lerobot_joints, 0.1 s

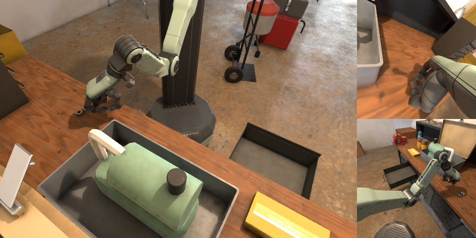R joints 36 39 97 -31 -109 38, 545 -444 336, 1 1 -100, -1 -100 -1, 14, tips 23 33 129, 24 78 131, 8 54 76, -13 52 67. Torso joints 508. Camera 1140 -312 920, -64 16 -75, 22 98 3
{"j1.pos": 35.8, "j2.pos": 38.7, "j3.pos": 96.8, "j4.pos": -30.9, "j5.pos": -109.3, "j6.pos": 37.8, "grip.pos": 12, "thumb_x.pos": 22.5, "thumb_y.pos": 33.1, "thumb_z.pos": 128.8, "index_x.pos": 23.7, "index_y.pos": 78.1, "index_z.pos": 131.0, "middle_x.pos": 8.0, "middle_y.pos": 53.7, "middle_z.pos": 76.2, "ring_x.pos": -13.4, "ring_y.pos": 51.8, "ring_z.pos": 66.9, "t1.pos": 508.1}

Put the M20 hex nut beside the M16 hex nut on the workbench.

{"j1.pos": 39.0, "j2.pos": 42.6, "j3.pos": 88.8, "j4.pos": -33.3, "j5.pos": -107.7, "j6.pos": 42.9, "grip.pos": 0, "thumb_x.pos": 22.9, "thumb_y.pos": 40.1, "thumb_z.pos": 126.0, "index_x.pos": 25.3, "index_y.pos": 67.9, "index_z.pos": 126.5, "middle_x.pos": 8.0, "middle_y.pos": 53.2, "middle_z.pos": 76.4, "ring_x.pos": -13.4, "ring_y.pos": 51.3, "ring_z.pos": 67.3, "t1.pos": 508.1}
